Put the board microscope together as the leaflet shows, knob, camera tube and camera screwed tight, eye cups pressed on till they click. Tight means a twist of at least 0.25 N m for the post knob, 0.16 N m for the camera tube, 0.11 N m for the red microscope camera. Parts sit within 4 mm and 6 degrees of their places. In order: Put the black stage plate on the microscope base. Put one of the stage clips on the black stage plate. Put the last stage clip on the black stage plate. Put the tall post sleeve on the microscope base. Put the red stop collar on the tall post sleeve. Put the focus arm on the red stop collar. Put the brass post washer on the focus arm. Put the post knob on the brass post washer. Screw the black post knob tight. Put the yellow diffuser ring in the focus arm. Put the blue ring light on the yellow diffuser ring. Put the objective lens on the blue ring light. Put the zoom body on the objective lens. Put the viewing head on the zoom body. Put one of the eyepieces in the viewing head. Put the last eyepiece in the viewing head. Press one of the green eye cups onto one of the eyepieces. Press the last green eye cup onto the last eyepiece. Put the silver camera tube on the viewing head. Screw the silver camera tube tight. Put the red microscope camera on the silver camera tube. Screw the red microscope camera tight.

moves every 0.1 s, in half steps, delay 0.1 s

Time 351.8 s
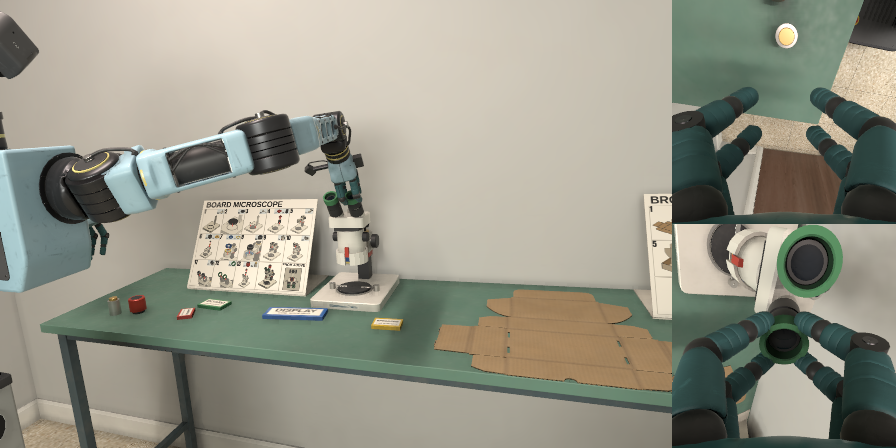C512 R504546555520581555500443582014t519485630i519516630m481515630r481485630e468507452 L317577571500600500483500401039t518528631i519472631m481472631r481528631e249519537

Ri504472485m504472485r504529484
Ri504472485m504472485r504529484
Ri504472485m504472485r504529484
Ri504472485m504472485r504529484
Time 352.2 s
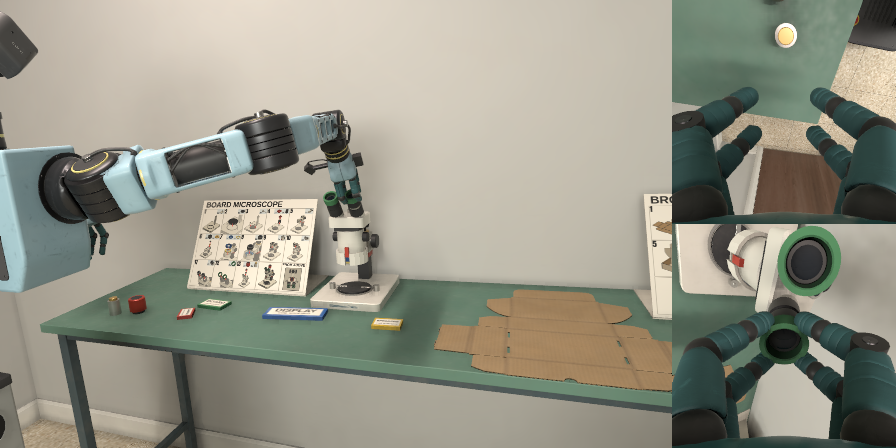C512 R504546555520581556500443582014t519485630i519516630m481515630r481485630e468507452 L317577571500600500483500401039t518528631i519472631m481472631r481528631e249519537

Ri504472485m505472485r504529484
R498502501i504472485m505472485r504529484
R499508504t499513495i503477489m503477489r502524488
R499508504t499505498i502491496m502491496r502510496
R501504502t500499500i500501500m500501500r500499500
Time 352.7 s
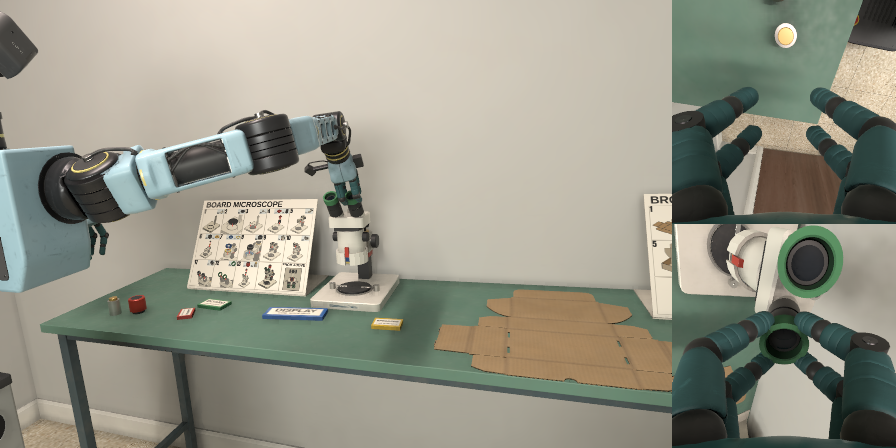C512 R504547556519581556500443582015t519485630i519516630m481515630r481485630e468507452 L317577571500600500483500401039t518528631i519472631m481472631r481528631e249519537

Rt500497500i500503500m500503500r500497500
Rt500495500i500504500m500505500r500495500
Rt499488500i500511500m500511500r500489500
Rt499487500i500513500m500513500r500487500
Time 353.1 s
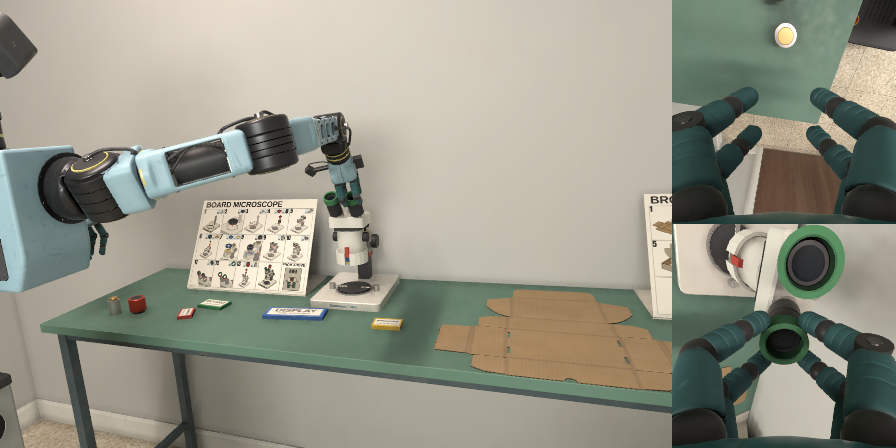C512 R504547556520581556500443582023t519481630i519520630m481519630r481481630e468507453 L317577571500600500483500401039t518528631i519472631m481472631r481528631e249519537

Rt499491501i500509501m500509501r500491501
Rt500498501i500503501m500503501r500496501
hold
Ri500498500m500499500r500501500
